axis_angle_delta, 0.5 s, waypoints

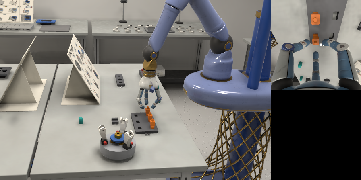R 426 103 879, 0 0 -100, 86 -51 0, 40, tips 0 -28 147, 24 14 146, -24 14 146. Base. Camera 701 1435 1526, -15 -91 -39, -99 14 4

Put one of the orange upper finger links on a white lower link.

position: 0.0 0.0 -1.7; rotation: -0.51 -0.75 0.42 0.2; gripper: 4.0; thumb: 0.0 -0.1 0.0; index: 0.0 0.0 0.0; middle: 0.0 0.0 0.0
base: 0.0 0.0 0.0
